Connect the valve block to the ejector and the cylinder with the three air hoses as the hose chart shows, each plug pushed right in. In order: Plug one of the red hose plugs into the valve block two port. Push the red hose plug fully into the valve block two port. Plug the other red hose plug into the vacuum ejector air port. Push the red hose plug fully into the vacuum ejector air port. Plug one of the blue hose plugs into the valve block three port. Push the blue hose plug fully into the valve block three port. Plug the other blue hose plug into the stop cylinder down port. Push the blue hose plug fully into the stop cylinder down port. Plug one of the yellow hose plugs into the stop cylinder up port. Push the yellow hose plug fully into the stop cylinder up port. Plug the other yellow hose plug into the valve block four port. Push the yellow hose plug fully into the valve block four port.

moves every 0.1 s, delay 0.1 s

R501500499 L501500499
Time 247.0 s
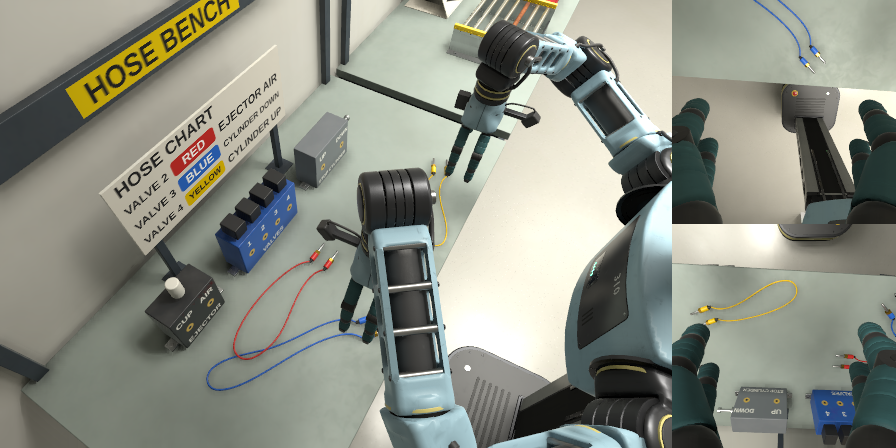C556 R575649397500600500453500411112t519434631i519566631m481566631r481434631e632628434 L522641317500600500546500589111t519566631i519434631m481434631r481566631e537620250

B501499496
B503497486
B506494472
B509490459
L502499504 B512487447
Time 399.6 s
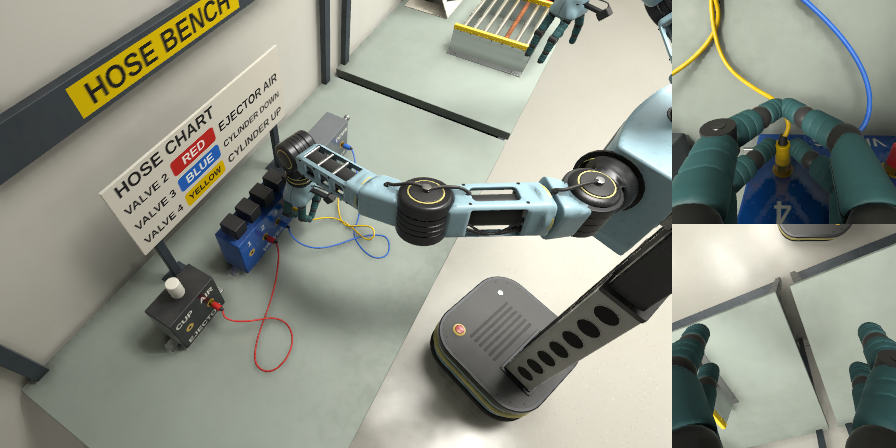C556 R643649488500600500422500438112t519434631i519566631m481566631r481434631e710628499 L488712404501600500448500414000t519503632i519494632m481488631r481511630e545643356

L494499505
hold
L494499505
hold
hold
L497499503
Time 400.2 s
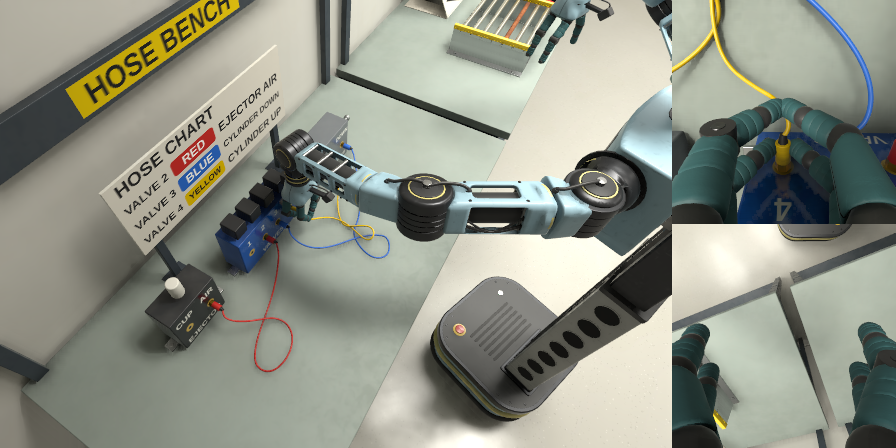C556 R643649488500600500422500438112t519434631i519566631m481566631r481434631e710628499 L487711404501600499449500414000t519503632i519494632m481488631r481511630e545644358

L499499502t499472480i500540467m500537474
L501499501t499481487i500530478m500529483r500472483
L501499501t500500496i500507493m500510495r500491495
L501499501t500514499i500490498m500496500r500506500
L501498501t500515500i500487500m500493501r500507501
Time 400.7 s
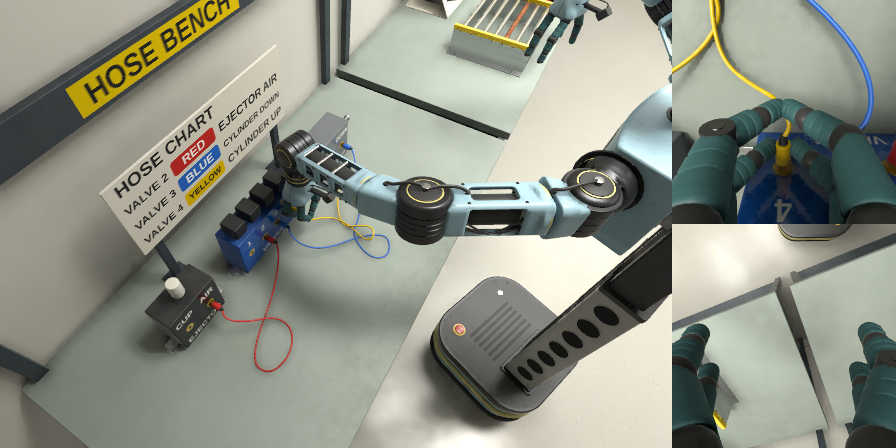C556 R643649488500600500422500438112t519434631i519566631m481566631r481434631e710628499 L488712404500600500449500414000t519506630i519494631m481487630r481512630e545643355

L501496500m500493501r500507501
L503493499t500505501
L507488496m500498500r500502500
L512484493
L519476488m500501500r500499500
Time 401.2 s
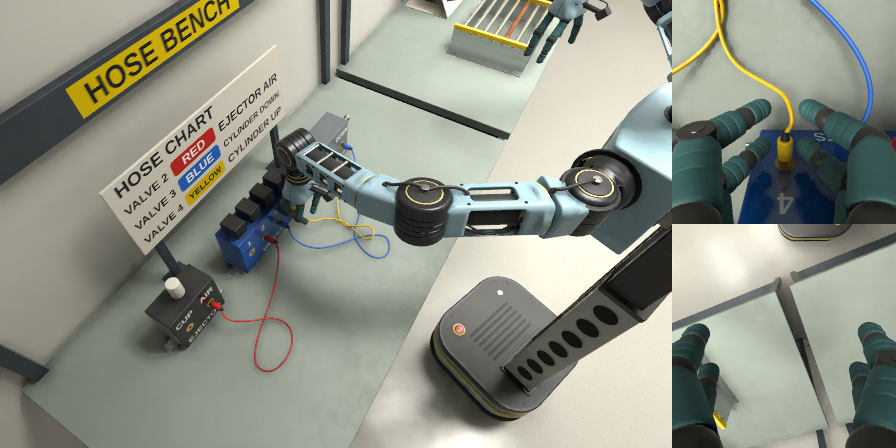C556 R643649488500600500422500438112t519434631i519566631m481566631r481434631e710628499 L488709404500600500448500414021t519519631i519482631m481481631r481519631e545642352

L527469484
L536462479
L543459475
L543461475
L537467478
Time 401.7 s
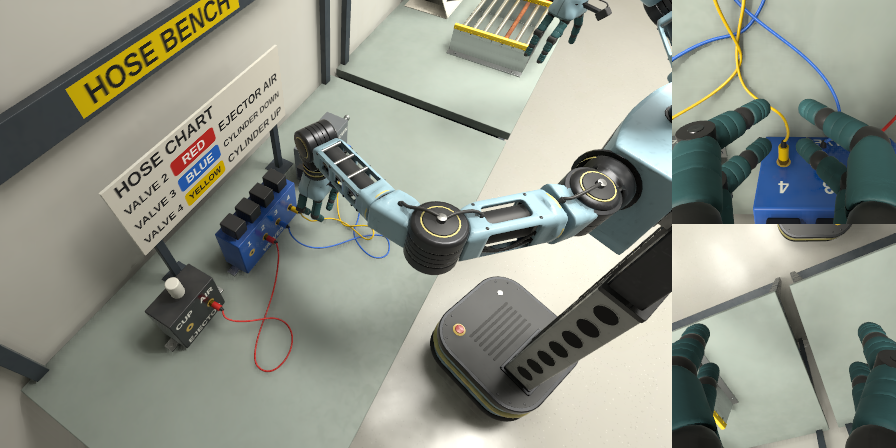C556 R643649488500600499422500438112t519434631i519566631m481566631r481434631e710628499 L502695395499600501448500414021t519519631i519482631m481482631r481518631e550639332

L527476484
L518484490
L510492494
L505496498
hold
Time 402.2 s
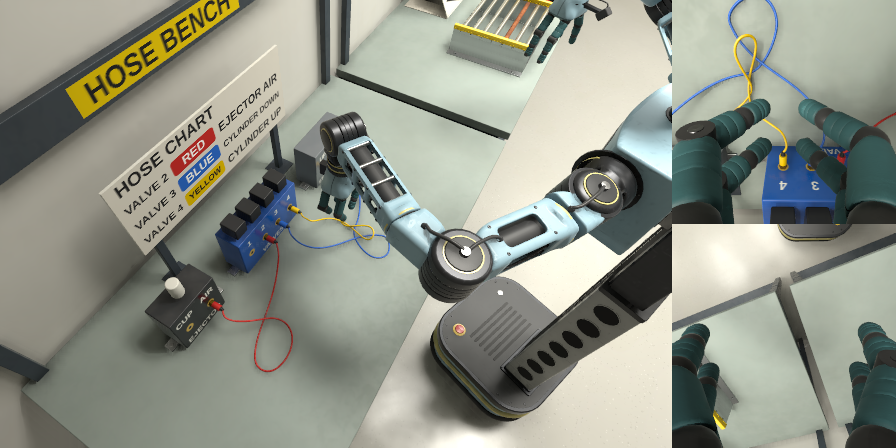C556 R643649488500600500422500438112t519434631i519566631m481566631r481434631e710628499 L511686390499600501449500414021t519519631i519482631m481482631r481518631e553639326

hold
hold
L510496503t500511500i500488500m500488500r500512500
L519493507t500523500i500476500m500476500r500524500
L532489512t500533500i500466500m500466500r500534500
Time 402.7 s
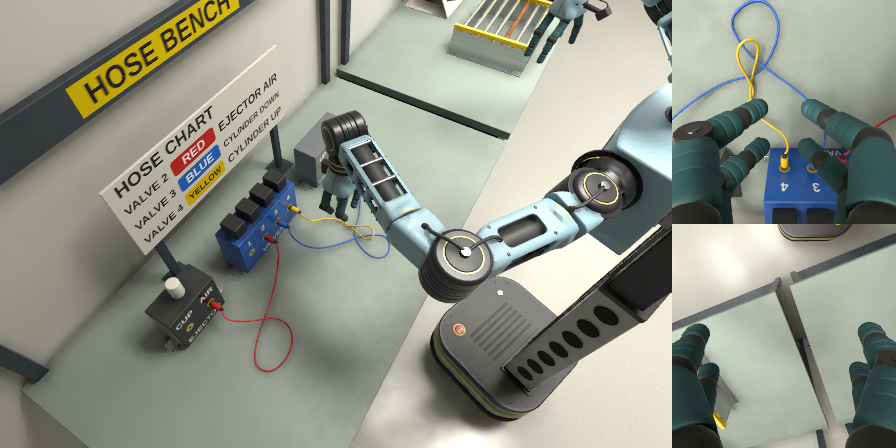C556 R642649488500600500422500438112t519434631i519566631m481566631r481434631e710628499 L514685391500600500449500414040t519529632i519473632m481473632r481527632e553639326

L540487515t500537499i500462499m500461499r500538499
L544486517t500525499i500472499r500528499
L543486517t500514499r500517499
L536489514i500493499
L527492510m500498500
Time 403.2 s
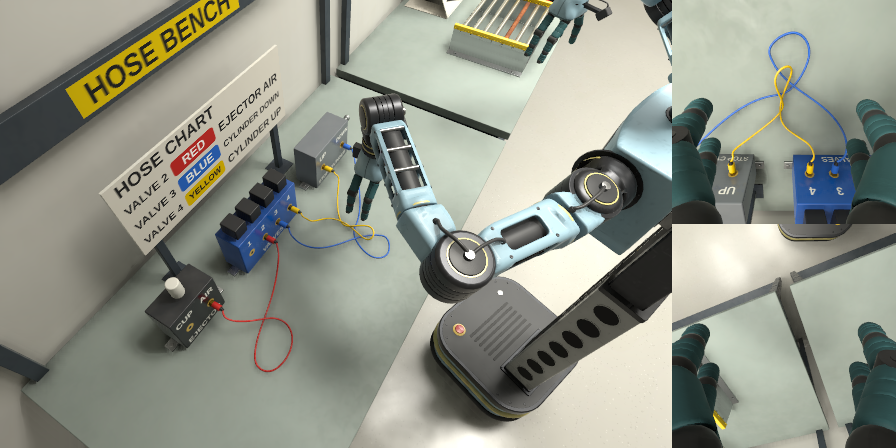C556 R643649488500600500422500438112t519434631i519566631m481566631r481434631e710628499 L531680398499600500449500414111t519565631i519435631m481435631r481565631e553639326

L515495505
L507497502
hold
hold
hold
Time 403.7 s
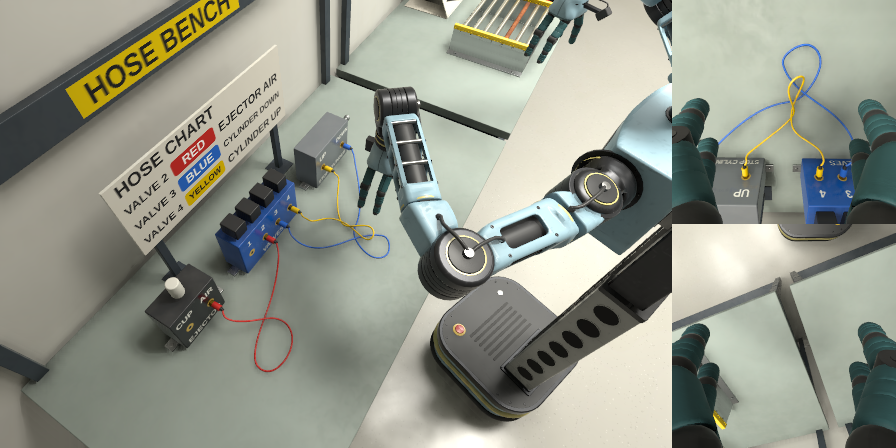C556 R643649488500600500422500438112t519434631i519566631m481566631r481434631e710628499 L534679399500600500449500414111t519566631i519434631m481434631r481566631e553638326

hold
hold
hold
hold
hold
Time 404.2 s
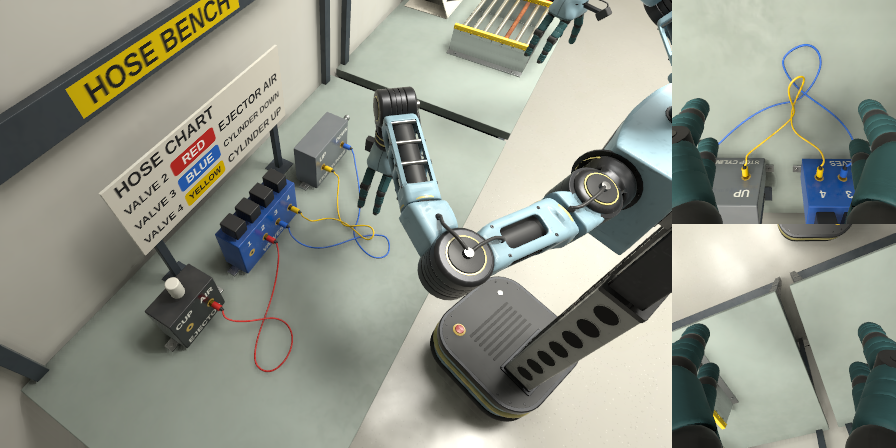C556 R643649488500600500422500438112t519434631i519566631m481566631r481434631e710628499 L534679399500600500449500414111t519566631i519434631m481434631r481566631e553638326

done
